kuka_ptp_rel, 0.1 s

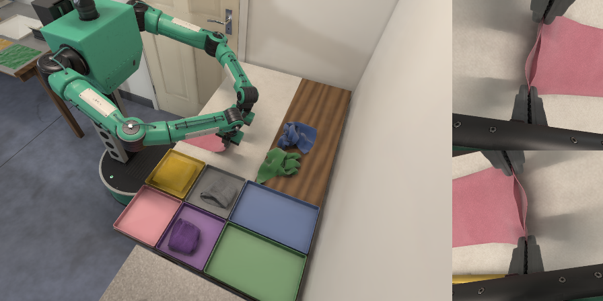R joints 77 14 -84 59 89 -88 -45, 697 -55 72, -17 12 -98, 99 0 -17, 2. L joints 76 14 -83 60 88 -88 -44, 695 52 68, -16 -12 -98, -99 -1 17, 2. Torso joints 618. Base. Camera 1018 -750 1013, -26 56 -79, 90 43 0

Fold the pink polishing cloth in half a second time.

R: PTP_REL {A1 -0.03, A2 -0.07, A3 0.01, A4 -0.23, A5 -0.03, A6 0.03, A7 -0.17}
R: GRIP(0.0)
L: PTP_REL {A1 0.02, A2 -0.13, A3 0.03, A4 -0.35, A5 -0.03, A6 0.00, A7 -0.22}
L: GRIP(0.0)
